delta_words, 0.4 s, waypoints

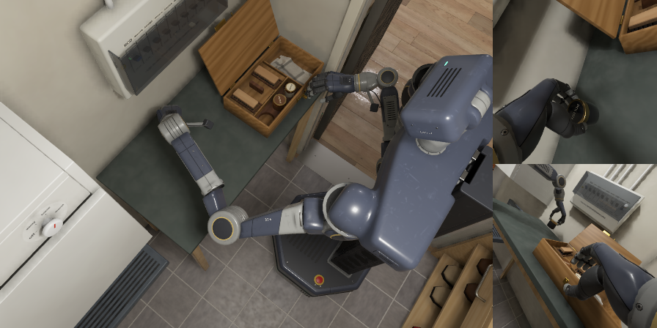R 283 1155 704, -56 83 2, -83 -56 3, 46, tips 15 16 125, 21 77 125, 4 78 125, -12 78 121, -27 80 109. L -202 1154 578, -14 99 -3, 17 0 -98, 50, tips 16 -11 124, 21 -76 126, 4 -76 126, -12 -69 122, -28 -71 109. Base. Camera 2120, 3 93 36, 100 -3 0

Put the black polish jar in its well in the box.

R right 0t500500500i500500500m500501500r500500500l500500500 L right 144 up 38 away 38 cw 7 close 15t501479497i499513498m500508498r500500500l500500500 B500500500
